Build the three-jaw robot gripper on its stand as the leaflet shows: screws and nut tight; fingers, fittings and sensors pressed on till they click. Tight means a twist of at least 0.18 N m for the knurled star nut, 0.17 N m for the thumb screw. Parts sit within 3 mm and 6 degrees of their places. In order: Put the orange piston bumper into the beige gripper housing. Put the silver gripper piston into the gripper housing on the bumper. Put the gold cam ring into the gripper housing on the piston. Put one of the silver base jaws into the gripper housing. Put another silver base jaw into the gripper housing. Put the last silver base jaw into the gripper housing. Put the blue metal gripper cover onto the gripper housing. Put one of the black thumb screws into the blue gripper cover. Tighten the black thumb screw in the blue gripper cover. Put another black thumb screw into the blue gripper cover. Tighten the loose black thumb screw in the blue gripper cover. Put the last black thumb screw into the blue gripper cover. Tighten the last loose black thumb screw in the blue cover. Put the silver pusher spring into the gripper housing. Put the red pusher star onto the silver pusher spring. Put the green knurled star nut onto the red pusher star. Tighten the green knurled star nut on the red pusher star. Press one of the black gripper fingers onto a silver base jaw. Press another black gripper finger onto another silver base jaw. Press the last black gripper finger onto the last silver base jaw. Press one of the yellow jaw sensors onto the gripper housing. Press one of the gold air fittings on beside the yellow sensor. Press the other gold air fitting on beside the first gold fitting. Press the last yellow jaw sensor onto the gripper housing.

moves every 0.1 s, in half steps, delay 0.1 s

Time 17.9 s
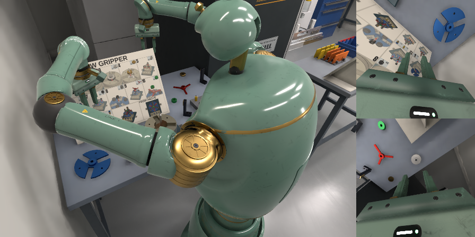C542 R463626511501600499400501490039e531578489 L418630415500600500444500417029e432580343

R498604501
R500598500
R502588499
R502568499
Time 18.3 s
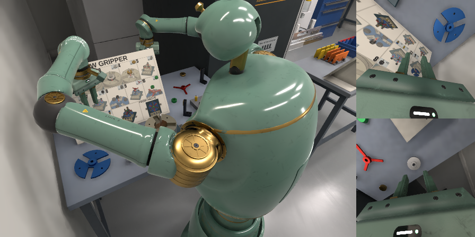C542 R462648511500600500400500491039e532589492 L418630415500600500444500417029e432580343

R502550499
R499526498
hold
R502498499
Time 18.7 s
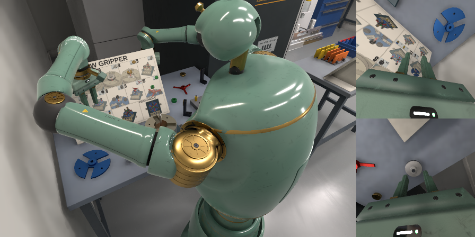C542 R462660511500600500400500491039e532596492 L418630415500600500444500417029e432580343

hold
hold
R503504497
R507510495
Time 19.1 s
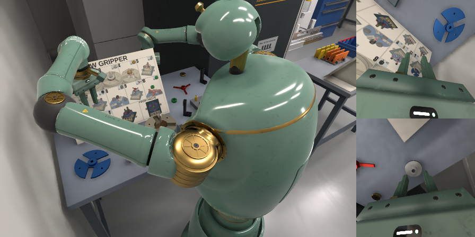C542 R462660511500600500400500491039e532596492 L418630415500600500444500417029e432580343

R509512495
R509512495
R505516496
R501520497
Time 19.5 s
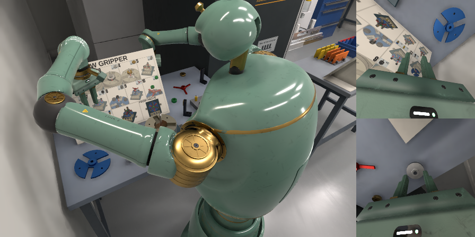C542 R463662511500600500400500491039e533597493 L418630415500600500444500417029e432580343

R501520497
R502516499
hold
hold
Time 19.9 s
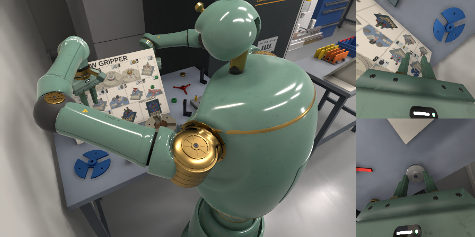C542 R464666510500600500400500491039e533599493 L418630415500600500444500417029e432580343

R499498498
hold
R502500499500500500461
R502500499
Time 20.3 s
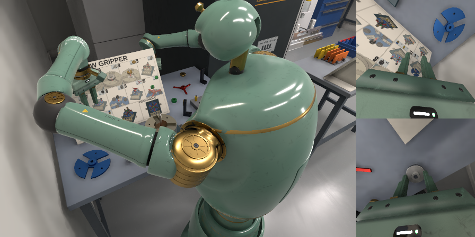C542 R463667510500600500400500491039e533599493 L418630415500600500444500417029e432580343

hold
hold
R500496500
R500490500
R502480499
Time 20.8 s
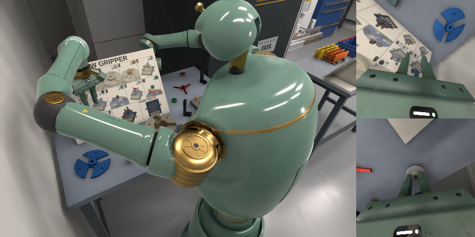C542 R463667510500600500400500491020e533599493 L418630415500600500444500417029e432580343

R501470497
R502462499
R502460499
R502462499
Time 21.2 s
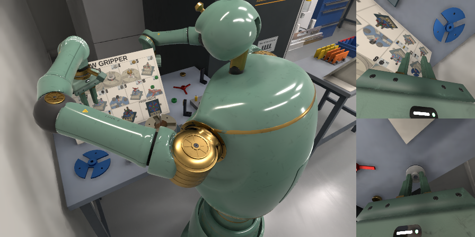C542 R463661510500600500400500491020e534596494 L418630415500600500444500417029e432580343

R502476499
hold
hold
hold
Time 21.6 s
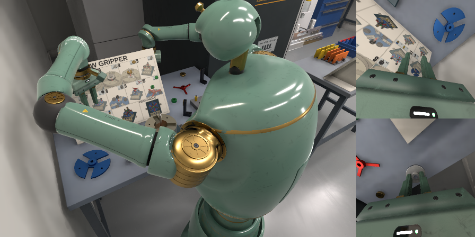C542 R464656510500600500400500491020e534593494 L418630415500600500444500417029e432580343

R502482499500536500500
R504466499500572500500
R506462500499590498500
R506466500499592498500
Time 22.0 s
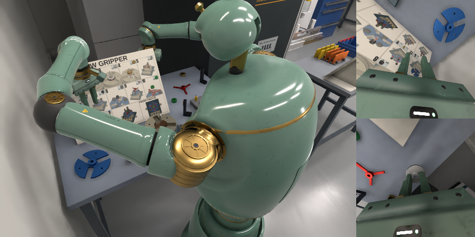C542 R464652510500600500403500525020e535592494 L418630415500600500444500417029e432580343

R504468501500594500500
R504470499500596500500
R504470499500596500500
R504468501500594500500
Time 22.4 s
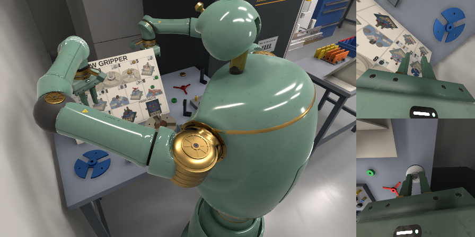C542 R465646511500600500443500582020e535590494 L418630415500600500444500417029e432580343

R504468501500594500500e507500502
R504470501500594500500
R504470499500596500500
R504468499500596500500
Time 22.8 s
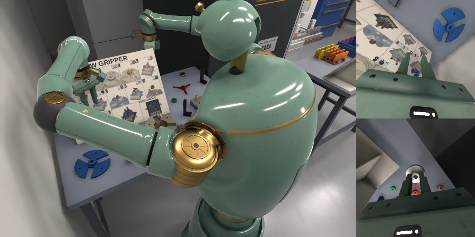C542 R465639511500600499509501600020e536589494 L418630415500600500444500417029e432580343

R504468499500594500500
R504470501499594498500
R506468500499586498500
R506468498500572500500
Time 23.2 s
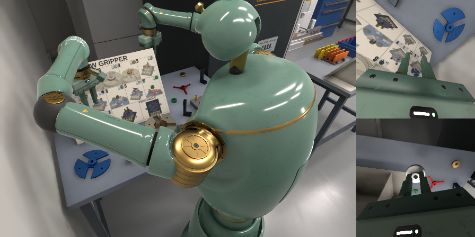C542 R466633511500600499571501570020e536587494 L418630415500600500444500417029e432580343

R504478499502544499500
R502490499
R500498500500502500500
hold
